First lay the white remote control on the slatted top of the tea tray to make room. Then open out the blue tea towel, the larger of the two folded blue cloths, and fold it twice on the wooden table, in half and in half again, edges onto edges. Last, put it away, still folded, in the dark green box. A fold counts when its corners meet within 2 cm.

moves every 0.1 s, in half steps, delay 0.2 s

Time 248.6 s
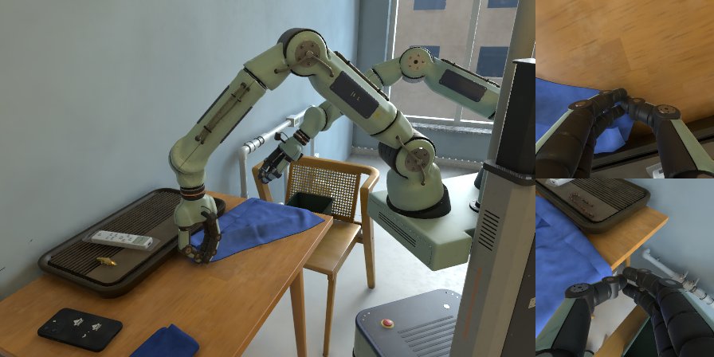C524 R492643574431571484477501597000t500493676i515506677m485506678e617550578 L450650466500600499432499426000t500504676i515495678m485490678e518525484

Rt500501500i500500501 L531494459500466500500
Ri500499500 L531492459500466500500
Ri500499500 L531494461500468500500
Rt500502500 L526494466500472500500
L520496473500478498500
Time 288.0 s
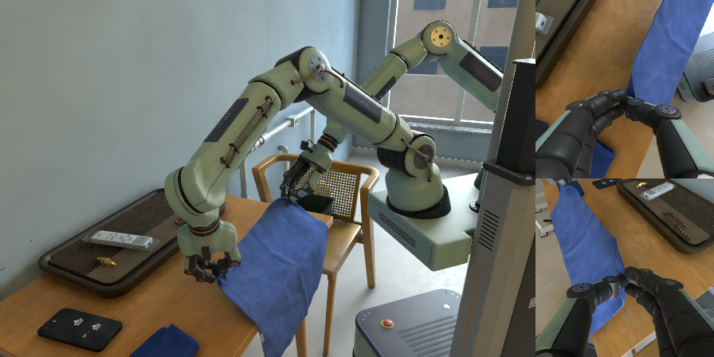C524 R510634517439571465451501587000t500493677i515509679m485511679e623530560 L464634428498591542600499505000t500503675i515494676m485488678e517536464

R418526538500518502500 L421530539t500490495
R419526540500518502500 L421528541500496502500
R419526542500518502500 L421528541500494502500
R421524539502518502500 L421528541500494502500t500492495
R419524540502516502500 L421528541500496500500m500507497
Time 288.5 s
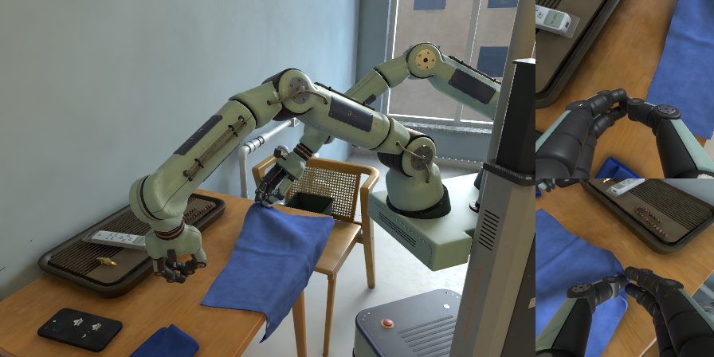C524 R488643529434571475466501594000t500493677i515509679m485511679e609547550 L441642440496591542599500510000t500502674i515494676m485493676e506549466

R422522537500516502500 L427526538500496500500m500508497
R438520531500514502500 L440522531500496502500m500507497
R458510520500510502500 L459514522t500498498i500501499m500502499
R479502509 L481504509500498502500t500504501i500497501m500498501
L494500503i500496501m500497501
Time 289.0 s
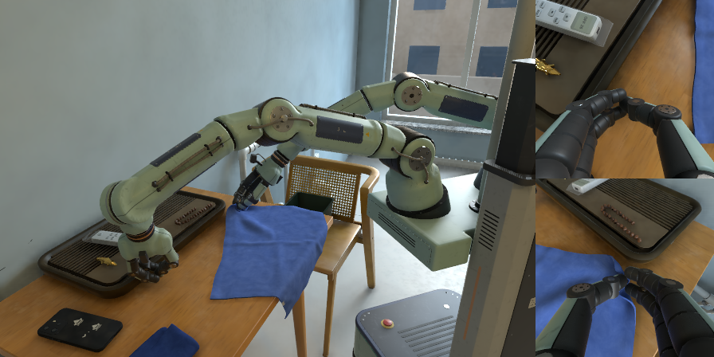C524 R471649537432571484477500597000t500493677i515509679m485511679e600566541 L424649448495591542599499513000t500503674i515494676m485493676e500564467

Lt500503501
hold
hold
Lt500497498i500503499m500503499
Lt500491496i500507498m500507497
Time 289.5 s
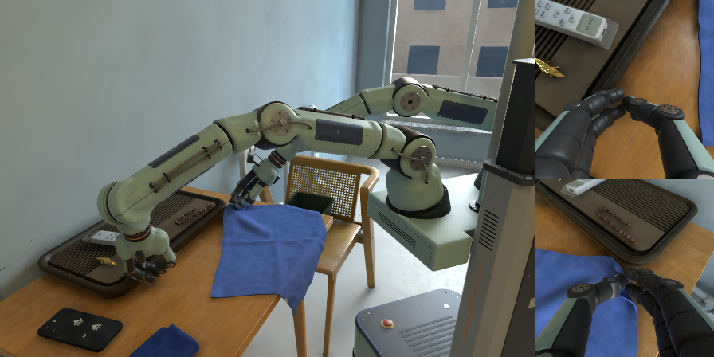C524 R470649538431571484478500597000t500493677i515508679m485511679e600567541 L424649449495591542599500514000t500506675i515491677m485491677e499564467

Lt500489494i500509496m500509496
Lt500493497i500505498m500505498
Lt500500501i500500501m500501500
Lt500502501i500498501m500498501
Lt500502501
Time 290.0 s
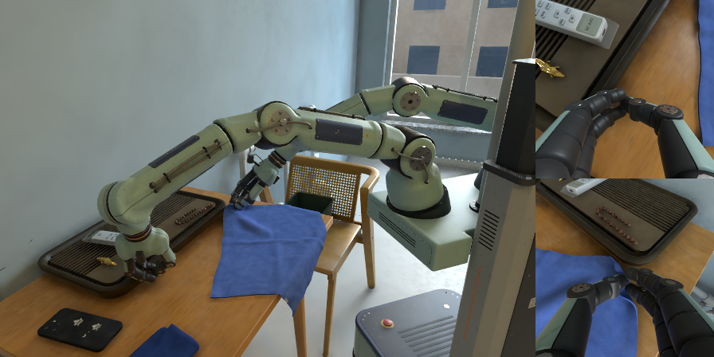C524 R470649538431571484478500597000t500493677i515508679m485511679e600567541 L424649449494591542599500514000t500504674i515492677m485492677e499564467

hold
hold
Lm500501500
Lt500495498i500505498m500505498
Lt500489495i500509496m500509496
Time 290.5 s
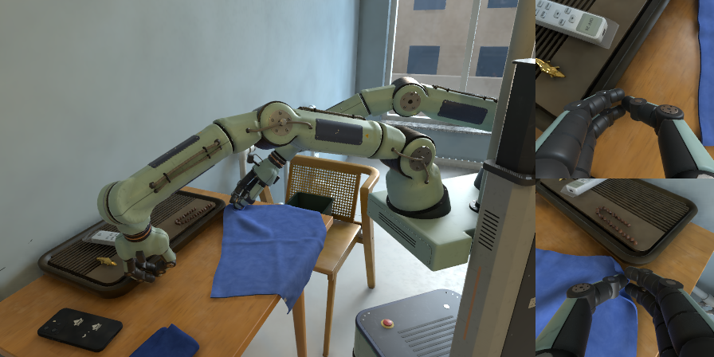C524 R470649538431571484478500597000t500493677i515508679m485511679e600567541 L424649449494591542599500514000t500506675i515491677m485491677e499564467

Lt500491496i500507497m500507497
Lt500499499i500501499m500502499
Lt500502501i500499501m500499501
hold
hold
hold
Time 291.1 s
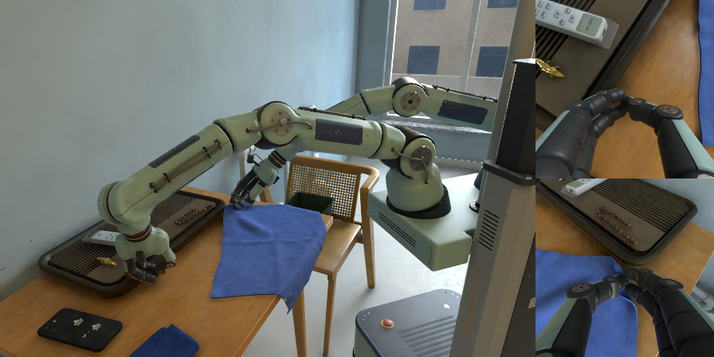C524 R470649538431571484478500597000t500493677i515508679m485511679e600567541 L424649449494591542599500514000t500505675i515492677m485492677e499564467

hold
hold
hold
hold
hold
hold
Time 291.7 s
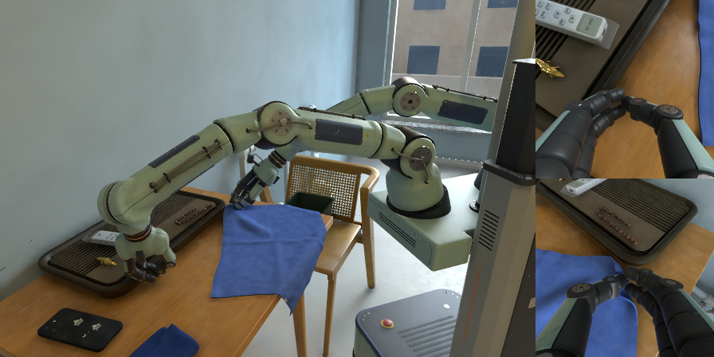C524 R470649538431571484478500597000t500493677i515508679m485511679e600567541 L424649449494591542599500514000t500506675i515491678m485492678e499564467

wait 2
L516482496496492499500t500502500i500499500m500499500
L531464490489482495500t500511501i500492500m500492500
L547452487485476492500t500516501i500487500m500487500
R502498500 L555456486483474490500t500521501i500483501m500483501
L559468488483472490500m500487500
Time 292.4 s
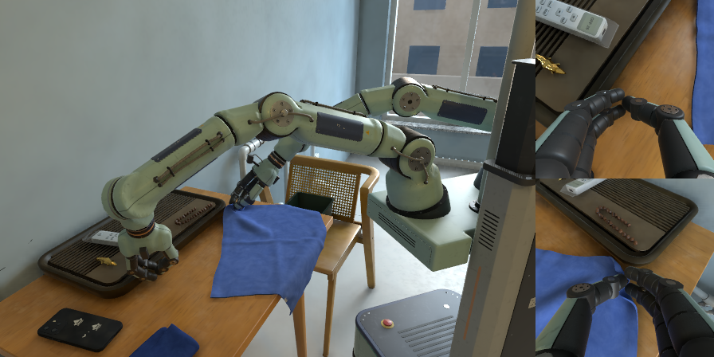C524 R470649538431571484478500597000t500493677i515508679m485511679e600567541 L426646448493592539598499520000t500509676i515490678m485490678e501557470

L565478489483472490500
L572492492483472490500i500497500m500497500
L574502492480472489500
L576504494480472489500
L576504492483474490500
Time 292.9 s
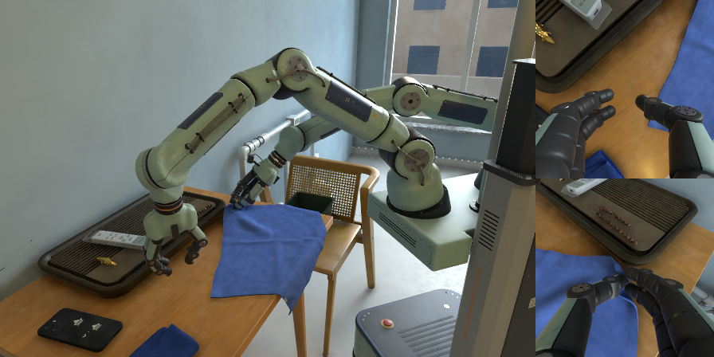C524 R470649538431571484478500597000t500493677i515508679m485511679e600567541 L442639444492597523590497544034t500529677i515473678m485473678e510536481

L576504492483474490500t500499500
L574506492483474490500
L560504496484478490500
L546502496489482491500
L524502497
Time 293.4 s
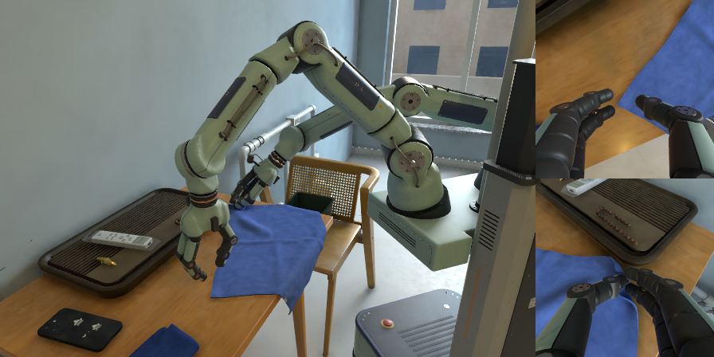C524 R470649538431571484478500597000t500493677i515508679m485511679e600567541 L462640441496600506576499565034t500529677i515473678m485472678e519523489

L508500499
hold
hold
hold
L501518504500496500500
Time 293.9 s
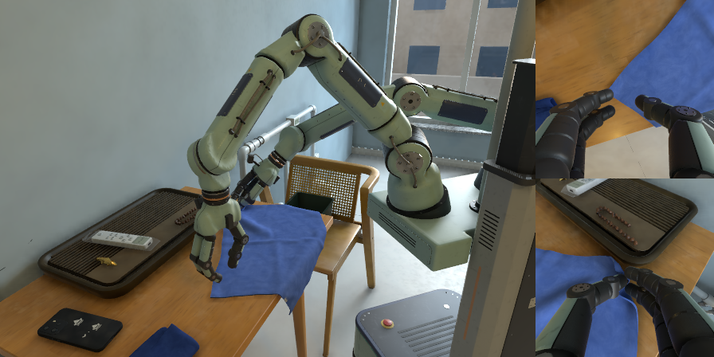C524 R470649538431571484478500597000t500493677i515508679m485511679e600567541 L468640441499600500571500571034t500529677i515473678m485472678e521521491

L501536508498494500500
L501544508498494498500
L501540506500496500500
L500536502500496500500
L500530500
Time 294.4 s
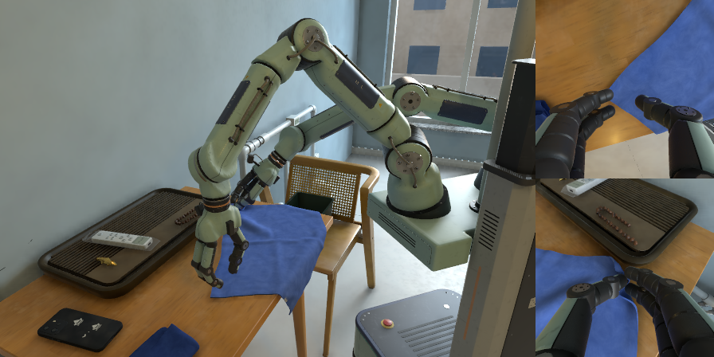C524 R470649538431571484478500597000t500493677i515508679m485511679e600567541 L468646442500600500569500573034t500529677i515473678m485472678e518524492

L498518502
L500506502
hold
hold
Lt500501500
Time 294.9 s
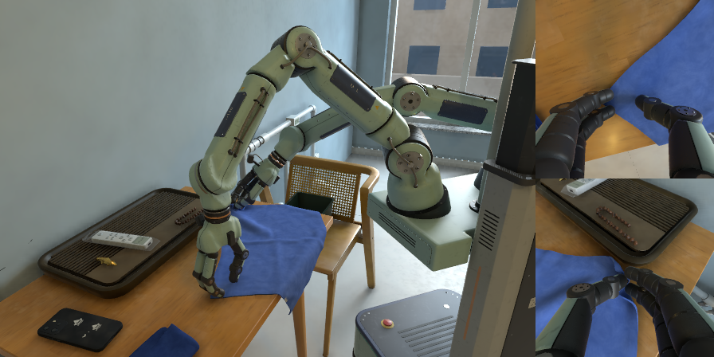C524 R470649538431571484478500597000t500493677i515508679m485511679e600567541 L468653442500600500567500574034t500529677i515473678m485472678e515527492

hold
L500502500
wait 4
Lt500497500i500504500m500504500
L500504500t500495500i500505500m500505500
Li500505500m500505500
L502502500t500495500i500505500m500505500
Lt500495500i500505500m500505500
Lt500495500i500505500m500505500
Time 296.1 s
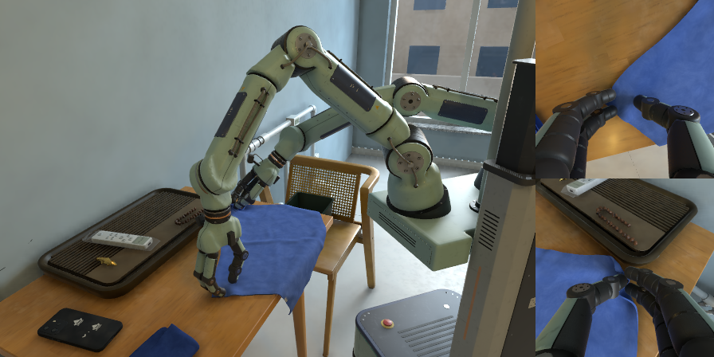C524 R470649538431571484478500597000t500493677i515508679m485511679e600567541 L468653442500600500567500574025t500525677i515478678m485478678e515527492

L500502500t500495500i500505500m500505500
Lt500495500i500505500m500505500
L500504500t500495500i500505500m500505500
Lt500494500i500505500m500505500
Lt500494500i500505500m500505500
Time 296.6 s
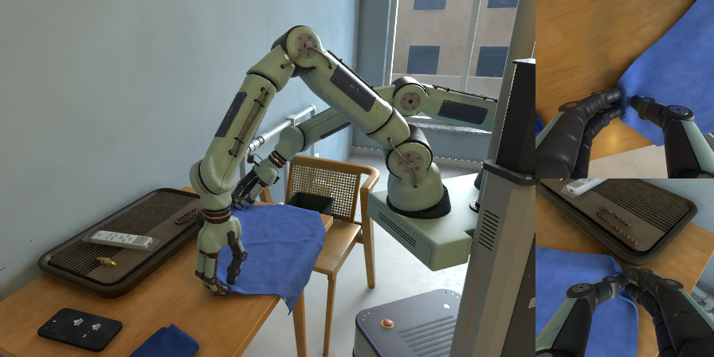C524 R470649538431571484478500597000t500493677i515508679m485511679e600567541 L468653442500600500567500574011t500518677i515485678m485485678e515527492

L500502498t500494500i500505500m500505500
Lt500494500i500505500m500505500
Lt500494499i500505500m500505500
Lt500498499i500505500m500506500
Li500506500m500506500
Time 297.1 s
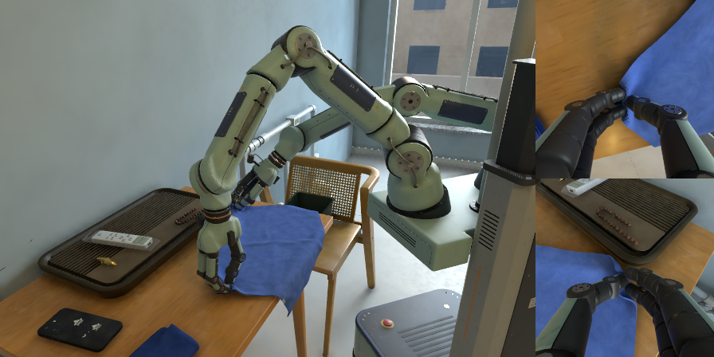C524 R470649538431571484478500597000t500493677i515508679m485511679e600567541 L468653442500600500567500574000t500512677i515491678m485491678e515527492

Lt500493497i500504498m500504498
Lt500485494i500508495m500508495
Lt500478490i500513493m500513493
Lt500477489i500515492m500515492
Li500515493
Lt500479490
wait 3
L486488500
L470474500500502502500
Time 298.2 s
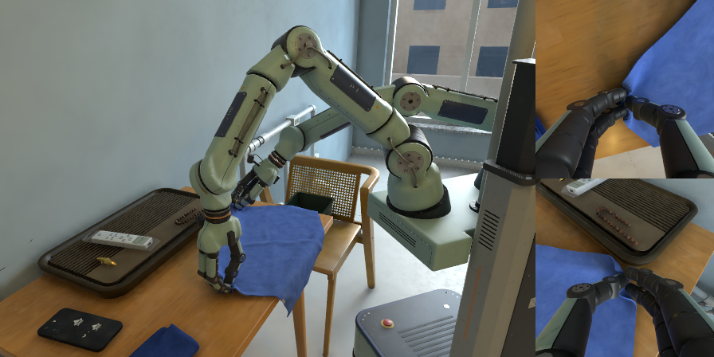C524 R470649538431571484478500597000t500493677i515508679m485511679e600567541 L468653442500600500567500574000t500511677i515493678m485493678e515527492

L454472502505508503500
L446480505509516507500
L438492507516524510500
L435496509518528512500
L435498509520530513500
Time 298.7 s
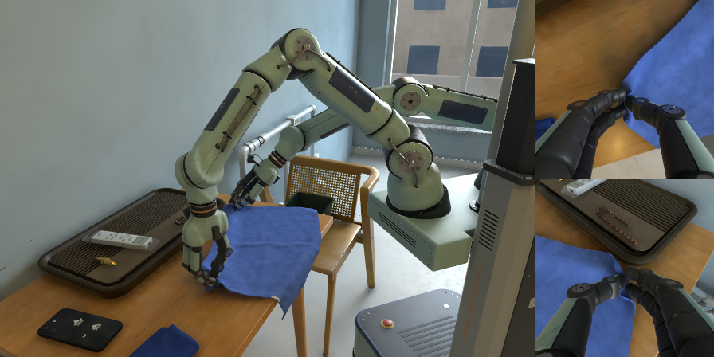C524 R470649538431571484478500597000t500493677i515508679m485511679e600567541 L458648443497600504573499568000t500511677i515493678m485493678e514528491

L433500513520530513500
L433502515518528514500
L434504519516524512500
L436504519516522512500
L438504521516522512500m500515493
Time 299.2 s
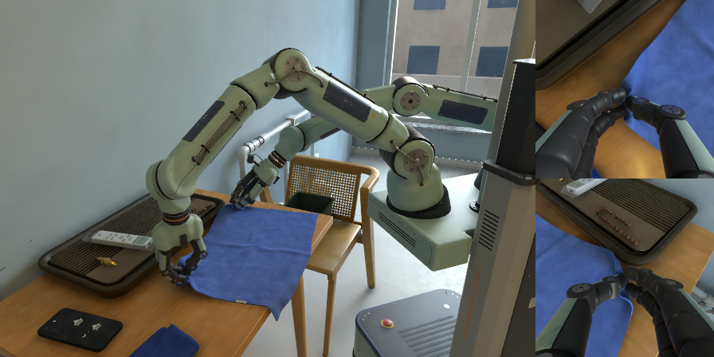C524 R470649538431571484478500597000t500493677i515508679m485511679e600567541 L439648448491597523589498545000t500510677i515493678m485493678e507540481

L444504518514520510500
L452504517511516509500
L471502510507510505500
hold
hold
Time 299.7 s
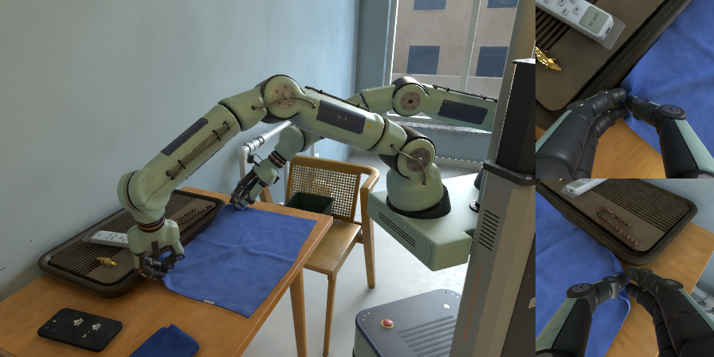C524 R470649538431571484478500597000t500493677i515508679m485511679e600567541 L426649452489593535595500531000t500510677i515493678m485493678e502551475

hold
hold
R515478494 L515478492
R530456486 L530456486
R545436478 L545436478
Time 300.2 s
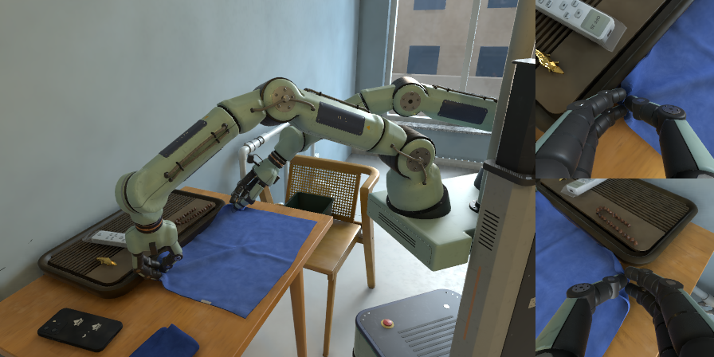C524 R471648537431571484478500597000t500493677i515508679m485511679e600565541 L426648452489593535595500530000t500510677i515493678m485493678e502551475

R553436476500498500500 L553434474
R559436474500488500500 L559438472502504500500
R567442475500476498500 L566442469502506500500
R573456476500468498500 L572454466502508500500
R575474471500464498500 L574472466504510499500
